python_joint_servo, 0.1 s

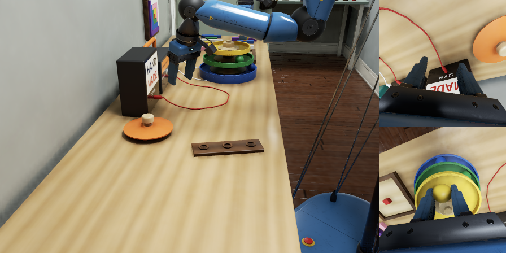R joints -27 30 72 0 -102 -4, 554 30 172, 0 0 -100, -53 85 0, 34. L joints 42 6 98 10 -93 -37, 429 476 129, 26 0 -97, -5 100 -1, 60. Torso joints 796. Base. Camera -412 1171 495, 68 -59 -44, -66 -75 -1
right.servo_j([-0.479, 0.529, 1.252, -0.003, -1.779, -0.075])
right.gripper.move(0.034)
left.servo_j([0.729, 0.099, 1.719, 0.172, -1.619, -0.653])
left.gripper.move(0.060)
torso.move(0.796)
base.move(0.000, 0.000, 0.000)

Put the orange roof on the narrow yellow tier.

right.servo_j([-0.480, 0.528, 1.253, -0.004, -1.780, -0.075])
right.gripper.move(0.024)
left.servo_j([0.836, 0.141, 1.644, 0.177, -1.590, -0.731])
